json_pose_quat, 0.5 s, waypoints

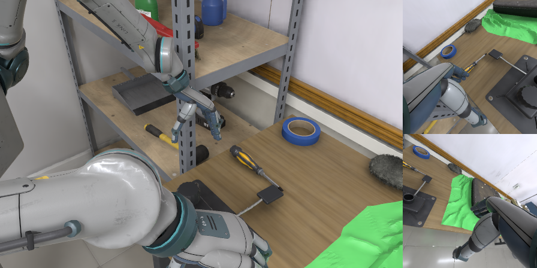R 564 -154 246, 0 0 -100, 92 39 1, 93, tips 15 -10 122, 21 103 119, 4 105 123, -13 105 119, -28 101 98. L 480 268 129, -7 -32 -94, -87 -44 21, 93, tips 15 10 122, 21 -103 119, 4 -105 123, -13 -106 119, -28 -102 98. Camera 575 -422 684, -10 78 -62, 99 12 0
{"right": {"position": [0.564, -0.154, 0.246], "rotation": [0.000, 0.554, 0.832, 0.003], "gripper": 0.093, "thumb": [0.015, -0.010, 0.122], "index": [0.021, 0.103, 0.119], "middle": [0.004, 0.105, 0.123], "ring": [-0.013, 0.105, 0.119], "little": [-0.028, 0.101, 0.098]}, "left": {"position": [0.480, 0.268, 0.129], "rotation": [0.157, 0.848, -0.504, 0.053], "gripper": 0.093, "thumb": [0.015, 0.010, 0.122], "index": [0.021, -0.103, 0.119], "middle": [0.004, -0.105, 0.123], "ring": [-0.013, -0.106, 0.119], "little": [-0.028, -0.102, 0.098]}}

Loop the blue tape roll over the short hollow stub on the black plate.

{"right": {"position": [0.564, -0.154, 0.245]}, "left": {"position": [0.640, 0.370, 0.110], "rotation": [-0.062, 0.918, -0.389, 0.041]}}
